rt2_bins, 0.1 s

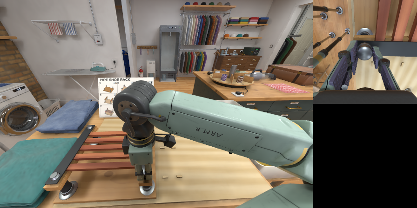R 419 -48 162, -1 0 -100, 97 -25 -1, 29. Base. Camera 241 -28 510, 81 -26 -52, -31 -95 0

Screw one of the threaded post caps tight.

0 128 128 128 128 128 129 163 128 128 128
